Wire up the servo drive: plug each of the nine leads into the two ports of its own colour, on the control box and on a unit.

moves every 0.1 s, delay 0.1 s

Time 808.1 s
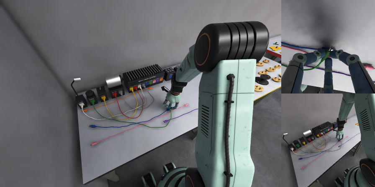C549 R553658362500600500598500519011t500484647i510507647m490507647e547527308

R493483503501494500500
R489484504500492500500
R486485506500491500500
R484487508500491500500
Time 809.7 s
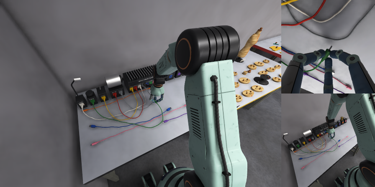C549 R527654372500600500582500557011t500484647i510507647m490507647e536531311

R489514507501498501500
R492512506
R495509504500499500500
R496506503
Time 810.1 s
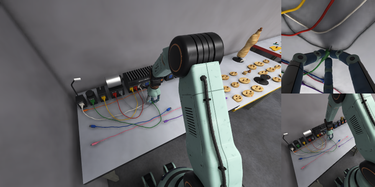C549 R523660375500600500580500559011t500484647i510507647m490507647e534535315

R497504501
R499502501
hold
hold
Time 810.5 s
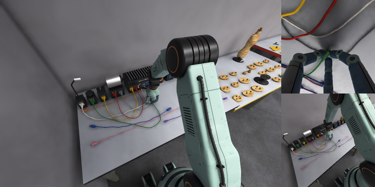C549 R521662376500600500580500560011t500484647i510507647m490507647e533537316

hold
R500501500
R500502500
R499503500t500505498i500497499
R499503500
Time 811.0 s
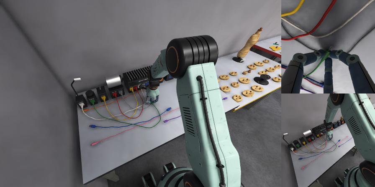C549 R521662376500600500580500560011t500484647i510507647m490507647e533537317

R500502500
R500502500
hold
hold
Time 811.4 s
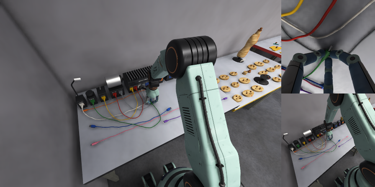C549 R521663376500600500580500560011t500484647i510507647m490507647e533538317

hold
Rt500485499i503502500m497502500
Rt500487497i504503500m496502500
Rt500489496i505503500m494503500
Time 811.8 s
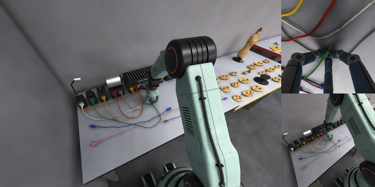C549 R521663376500600500580500560017t500478646i511507647m489507646e533538317

Rt500496500i502501500m498501500
Rt500502502i500499500m500499500
Rt500504503
hold
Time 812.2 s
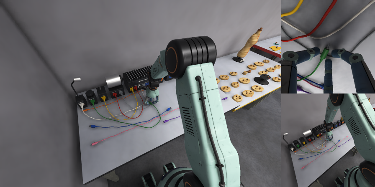C549 R521663376500600500580500560025t500472646i514509647m486508647e533538317

hold
hold
R500496500501499500500
R500492500503498500500
